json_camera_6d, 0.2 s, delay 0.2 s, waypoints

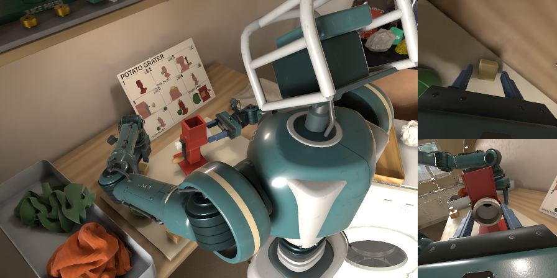R -9 -19 1173, -86 36 -36, -51 -58 64, 58. L -249 102 1181, 1 72 69, 28 -67 69, 62. Base. Camera 1753, 0 -72 -69
{"right": {"position": [-0.009, -0.019, 1.173], "rotation": [-0.021, -0.731, -0.682, -0.513, -0.578, 0.635], "gripper": 0.058}, "left": {"position": [-0.249, 0.102, 1.181], "rotation": [-0.961, -0.188, 0.205, 0.278, -0.668, 0.690], "gripper": 0.062}, "base": [0.000, 0.000, 0.000]}

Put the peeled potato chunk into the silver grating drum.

{"right": {"position": [-0.011, -0.018, 1.173], "rotation": [-0.012, -0.726, -0.688, -0.509, -0.588, 0.629], "gripper": 0.045}, "left": {"position": [-0.249, 0.102, 1.180], "rotation": [-0.961, -0.188, 0.205, 0.278, -0.669, 0.690], "gripper": 0.026}, "base": [0.000, 0.000, 0.000]}
